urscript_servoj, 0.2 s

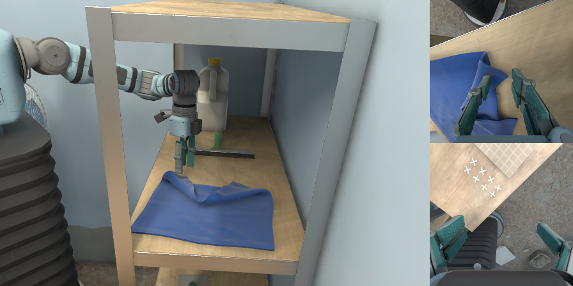R joints 70 0 45 0 -115 0, 552 -212 245, 0 0 -100, 0 -100 0, 120. L joints 12 67 107 74 -106 45, 325 429 205, 3 -5 -100, -46 89 -6, 39. Torso joints 486. Camera 944 -50 647, -65 63 -43, 68 73 4
servoj([1.2176, 0.0000, 0.7935, -0.0005, -2.0118, -0.0007]) # right
rq_move(0) # right
servoj([0.2128, 1.1670, 1.8708, 1.2858, -1.8491, 0.7797]) # left
rq_move(173) # left
set_torso([0.486])

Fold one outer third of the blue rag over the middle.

servoj([0.1467, 1.1235, 1.8207, 1.2197, -1.7864, 0.7217]) # left
